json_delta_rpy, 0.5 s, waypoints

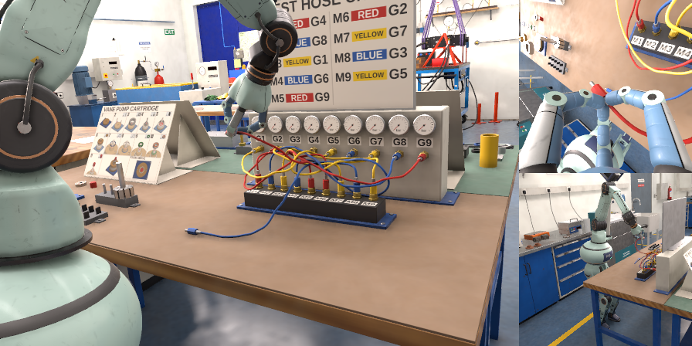R 438 -13 1030, 10 58 -81, -18 -79 -59, 4, tips 0 -10 130, 11 3 133, -8 1 134. Base. Camera -315 -592 1179, 80 55 -25, 55 -83 -9

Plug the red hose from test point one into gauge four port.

{"arm": {"position": {"x": 68.5, "y": -17.0, "z": 22.2}, "rotation": {"roll": 5.2, "pitch": 3.2, "yaw": -23.8}, "grip": 0.00, "thumb": {"thumb_x": 0.0, "thumb_y": 2.0, "thumb_z": -1.1}, "index": {"index_x": -11.9, "index_y": -2.9, "index_z": -7.5}, "middle": {"middle_x": 13.0, "middle_y": -4.0, "middle_z": -9.1}}, "base": {"forward": 0.2, "left": 0.1, "turn_left": 0.0}}
